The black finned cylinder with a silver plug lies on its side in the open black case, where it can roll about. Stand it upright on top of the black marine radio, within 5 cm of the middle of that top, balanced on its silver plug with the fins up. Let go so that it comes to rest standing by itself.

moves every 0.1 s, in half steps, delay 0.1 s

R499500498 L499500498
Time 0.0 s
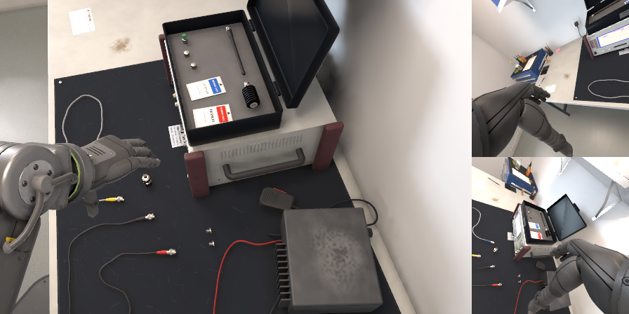C558 R458622318500600500551500586081t513490603i518589604m503589605r489590602l476588586e430601228 L321645423500600500449500414081t513510603i518411604m503411605r489410602l476412586e237607379

hold
Ri501500500r500491501l500498501
R499498498m501500500r500464495l502480506
Ri502500500m502500500r502447473l505455497
Rr502458456l506449473
Rr502481463l503469461
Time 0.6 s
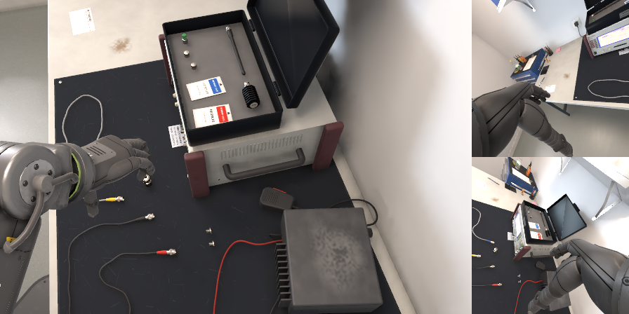C558 R458622318500600500551500586081t513490603i519589604m504589605r489552595l478564591e430601228 L321645423500600500449500414081t513510603i518411604m503411605r489410602l476412586e237607379

Rl502491469 L499498498
Rl500500489
Ri500499500r500501496l501501496
R505506506506500501500t500506501i500491501m500494500r500501497
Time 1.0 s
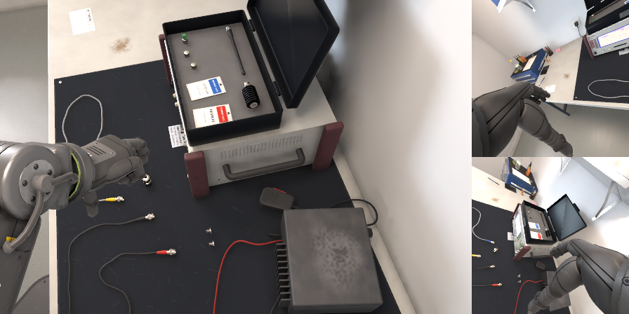C558 R458622318500600500551500586081t513489603i520589604m505589605r491533558l482532552e430601228 L321645423500600500449500414081t513510603i518411604m503411605r489410602l476412586e237607379

R514518522514500499500t500511501i500486501m500488500
R531538546527502500500t500512501i500487500m500488500l500500499
R548554569537504500500t500512500i500488500m500488500
R560566585543506501500t500511500i500495500m500489500
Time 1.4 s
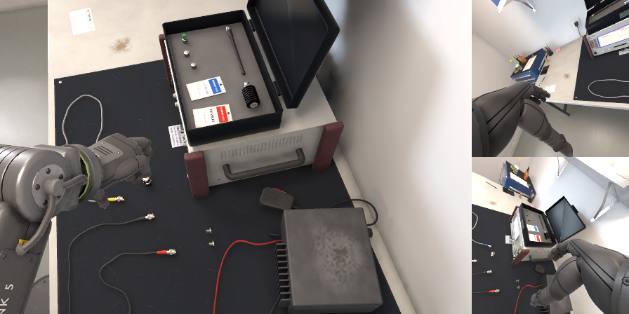C558 R460624321500600507551494586065t513499605i520575605m505579605r492534556l482533550e432604229 L321645423500600500449500414081t513510603i518411604m503411605r489410602l476412586e237606379

R564572594546510501500t500505500i500496500m500495500
R566572598541514502500i500499500m500499500
R566570600540518503500t500508500i500495500m500497500r500500499l500500499
R565568603534522505500t500502500i500499500m500498500r500501500l500499500
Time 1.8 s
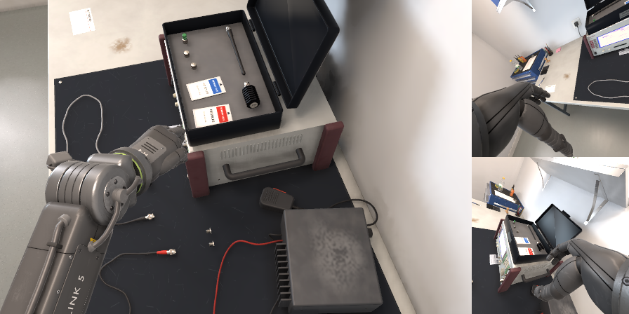C558 R471636337500595530555475579049t513508605i520569605m505570605r492534555l482533550e440610233 L321645423500600500449500414081t513510603i518411604m503411605r489410602l476412586e237607379

R565566606529524506500t500507500i500496500m500496500r500500499l501500500
R566564608523528508500t500498500i500502500m500499500r500500501l500500501
R567562609519532509500m500501500
R567558612513536511500i500502500m500501500
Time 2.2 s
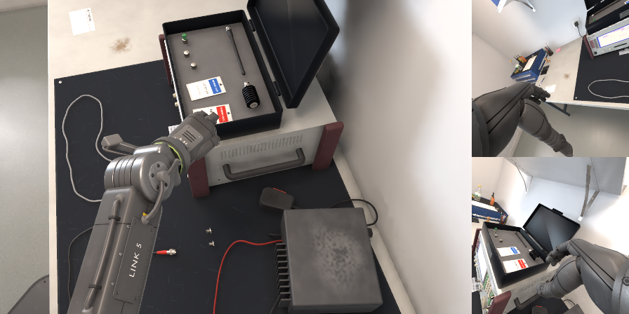C558 R483647356501589546566465567040t513514605i520566605m505567605r492534555l482533550e453625246 L321645423500600500449500414081t513510603i518411604m503411605r489410602l476412586e237607379

R564556614509540513500
R562554618503542515500e518616667
R558552621497544517500e503584671
R552544616495542516500
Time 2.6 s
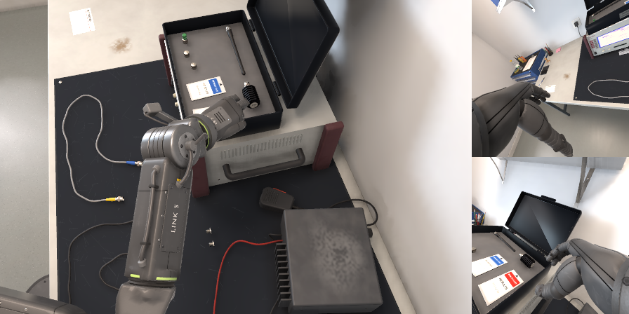C558 R495657375503586550581468550045t513511605i520568605m505568605r492534556l482533550e461649269 L321645423500600500449500414081t513510603i518411604m503411605r489410602l476412586e237607379

R544536604492540516500
R533528582492534513500
R523520562493526510500
R514512539496518505500
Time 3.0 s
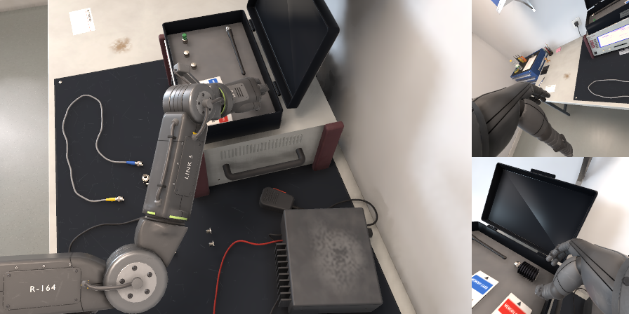C558 R503664393505589546593479532045t513510605i520568605m505568605r492534556l482533550e459656296 L321645423500600500449500414081t513510603i518411604m503411605r489410602l476412586e237607379

R508506521498510504500
hold
R501500502
R502500499500502500500
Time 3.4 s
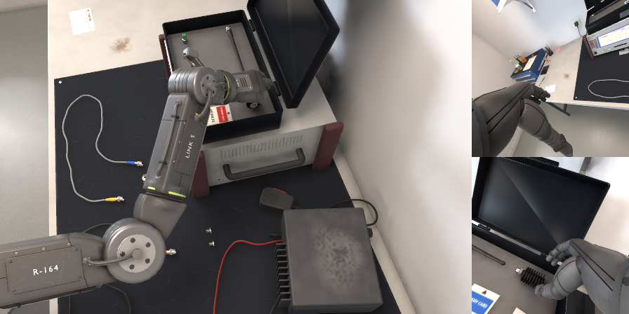C558 R505666398505590543595483525045t513510605i520568605m505568605r492534556l482533550e457655305 L321645423500600500449500414081t513510603i518411604m503411605r489410602l476412586e237607379

hold
hold
R498498497
hold
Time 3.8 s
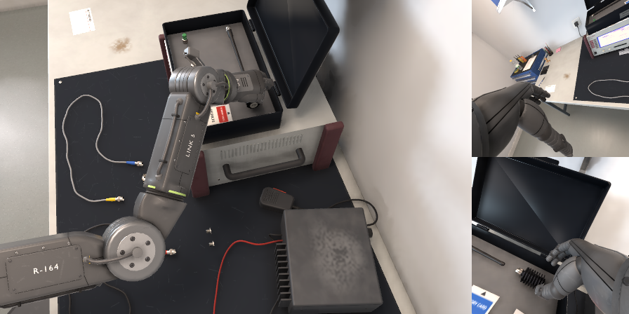C558 R506666398505590543596483524045t513510605i520568605m505568605r492534556l482533550e457655305 L321645423500600500449500414081t513510603i518411604m503411605r489410602l476412586e237607379

hold
R502518506
R505536516500498500500
R505550524
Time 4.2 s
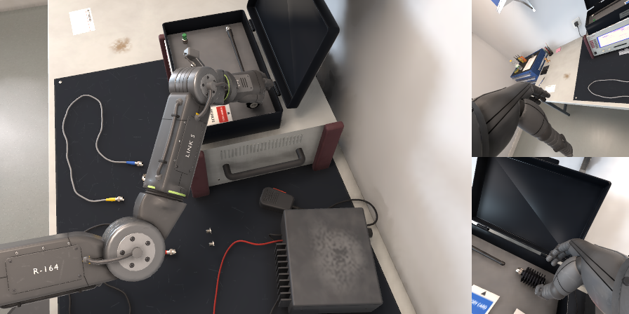C558 R506667399505590543596483524045t513510605i520568605m505568605r492534556l482533550e457656305 L321645423500600500449500414081t513510603i518411604m503411605r489410602l476412586e237607379

R503550525
R501544522
R499536516502500499500t500503500i500497500m500497500
R499524508t500505500i500495500m500495500
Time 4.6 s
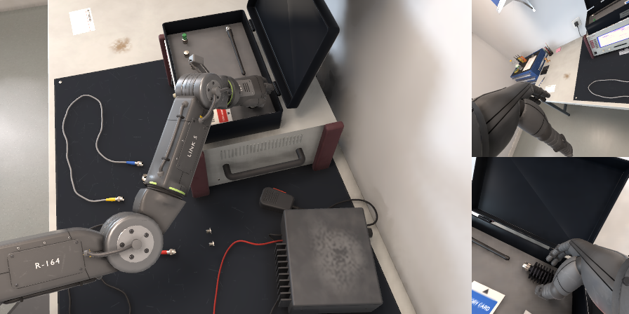C558 R507676403505590543595483525045t513511605i520568605m505568605r492534556l482533550e455658309 L321645423500600500449500414081t513510603i518411604m503411605r489410602l476412586e237607379

R499514506t500505500i500495500m500495500
Rt500505500i500495500m500495500
Rt500504500i500495500m500495500
Rt500504500i501500500m500495500
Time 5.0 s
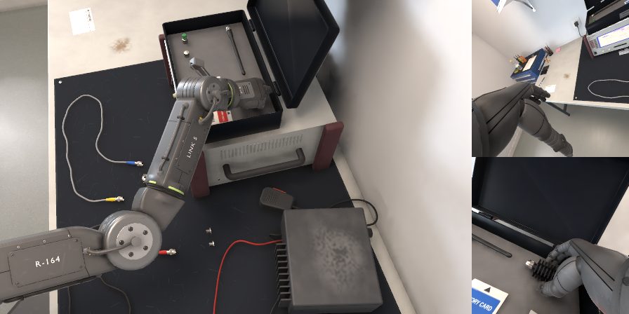C558 R507678405505590544595483525033t513516605i520562605m505562605r492534556l482533550e454659310 L321645423500600500449500414081t513510603i518411604m503411605r489410602l476412586e237607379

Rt500505500i500501500m500495500
Rt500502499i500498499m500499499
Rt500506498i499495499m500497498r500500498l501500499
Rt501511498i499493499m500494498l501500498
Rt501512497m500494498r500500497
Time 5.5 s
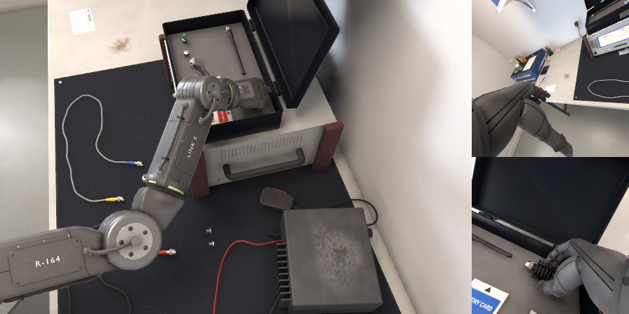C558 R507678405505590544595483525029t513518604i520560605m505559605r492534555l482533550e454659310 L321645423500600500449500414081t513510603i518411604m503411605r489410602l476412586e237607379

R498492494l501500498
R499486491t501512497r500500498l501500498
R498468487r500500498
R497452482i500494499r500500498l500500498
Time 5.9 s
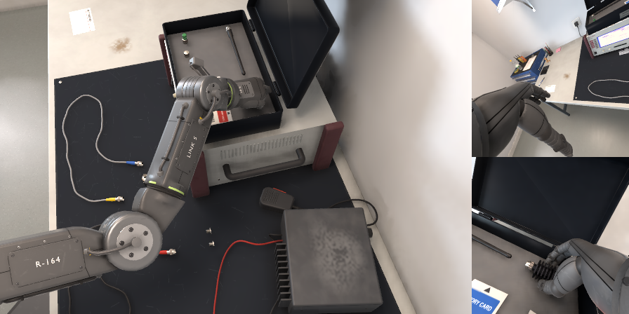C558 R507677404505590544595482525028t513519604i520560605m505559605r492534552l483533547e454659310 L321645423500600500449500414081t513510603i518411604m503411605r489410602l476412586e237607379

R496440478
R496438478r500500498l500500498e513474488
R497450482
R498466487r500500498l500500498
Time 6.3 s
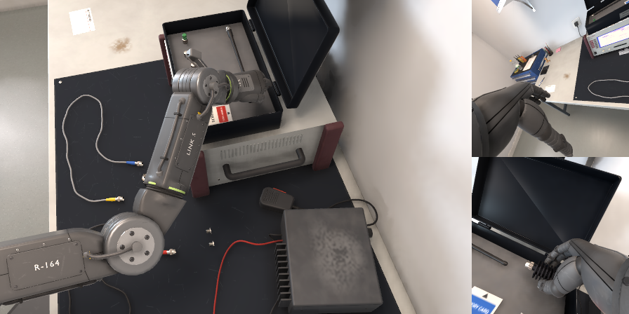C558 R506668401505590544595482525028t513519604i520559605m505559605r492534550l482533545e456657308 L321645423500600500449500414081t513510603i518411604m503411605r489410602l476412586e237607379

R499480491
hold
hold
Rr500501499l500501499
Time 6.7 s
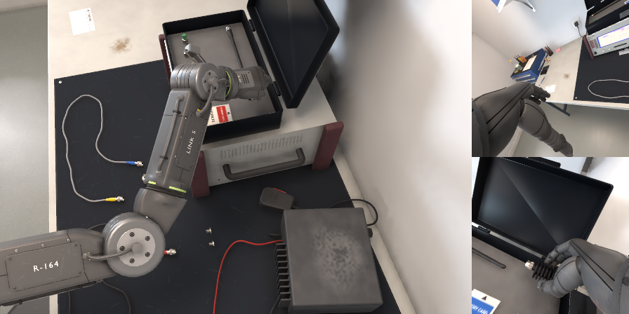C558 R506665400505590544595483525028t513519604i520559605m505559605r492534548l482534543e457655307 L321645423500600500449500414081t513510603i518411604m503411605r489410602l476412586e237607379

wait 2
R499498498
R501496494499500498500r499501499l500501500
R509490479495498494500
R523484456489494485500
R539480427484492477500
R549482407476488470500
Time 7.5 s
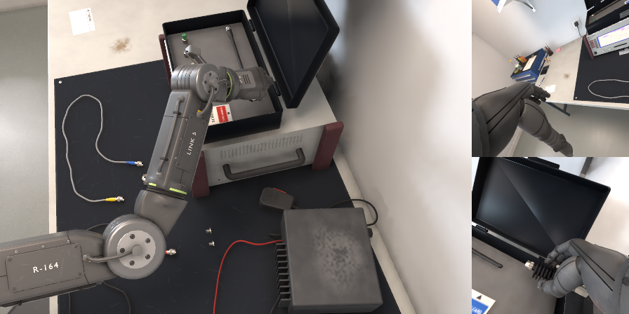C558 R508664397508591541594480526028t513519604i520559605m505559605r491535547l482535543e458654305 L321645423500600500449500414081t513510603i518411604m503411605r489410602l476412586e237607379

R555492398472488468500
R555504398468488469500
R552518405465488469500
R548524410463488470500
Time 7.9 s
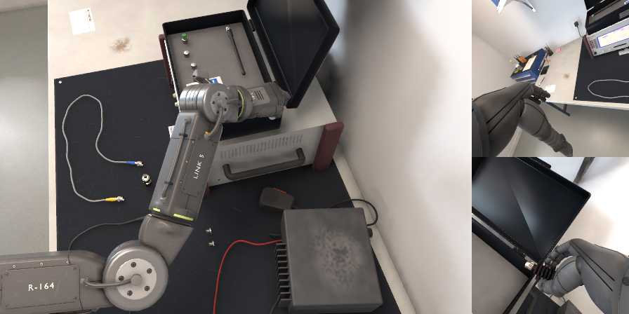C558 R517663381521594528588469536027t513519604i520559605m505559605r491535547l482535543e461652292 L321645422500600500449500414081t513510603i518411604m503411605r489410602l476412586e237607379

R546532414462490471500
R543536417461490474500
R541542421460492475500
R539544425460492475500
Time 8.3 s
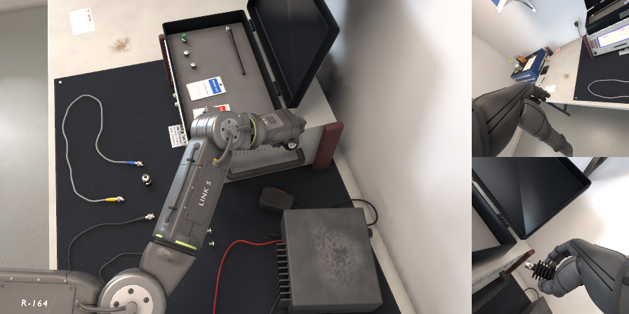C558 R526668366536593510579464549027t513519604i520559605m505559605r491535547l482535543e462651282 L321645423500600500449500414081t513510603i518411604m503411605r489410602l476412586e237607379

R537548428460492475500
R537548431458492476500
R535550432459492478500e498494474
R533550434459492478500
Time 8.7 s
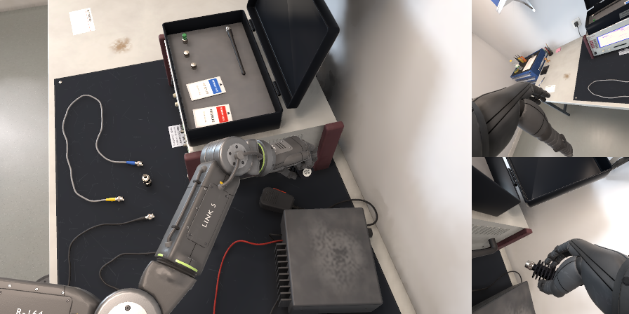C558 R533676353549587490571467561027t513519604i520559605m505559605r491535547l482535543e461650275 L321645423500600500449500414081t513510603i518411604m503411605r489410602l476412586e237607379

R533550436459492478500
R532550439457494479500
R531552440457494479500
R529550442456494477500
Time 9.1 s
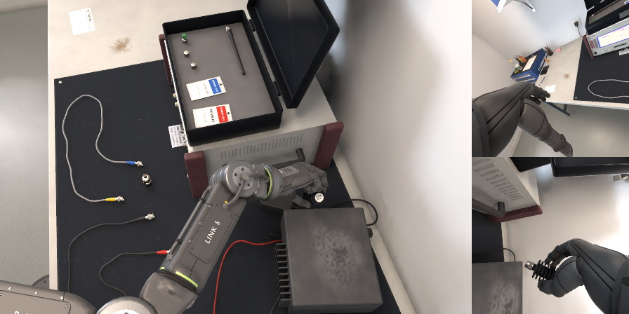C558 R539684342560575473565474572027t513519604i520559605m505559605r491535547l482535543e461650271 L321645423500600500449500414081t513510603i518411604m503411605r489410602l476412586e237607379

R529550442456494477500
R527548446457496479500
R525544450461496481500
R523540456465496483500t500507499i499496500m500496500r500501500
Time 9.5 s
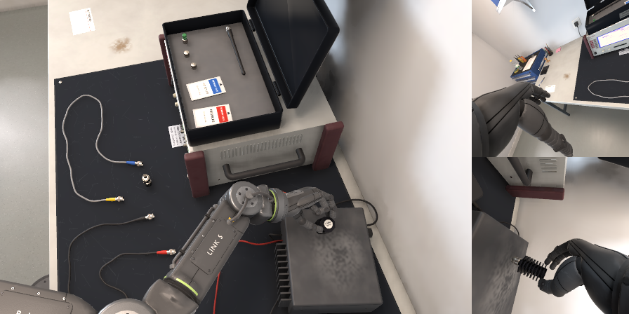C558 R545693332570558458560486579018t513525603i520556605m505556604r491535547l482535543e460652271 L321645423500600500449500414081t513510603i518411604m503411605r489410602l476412586e237607379

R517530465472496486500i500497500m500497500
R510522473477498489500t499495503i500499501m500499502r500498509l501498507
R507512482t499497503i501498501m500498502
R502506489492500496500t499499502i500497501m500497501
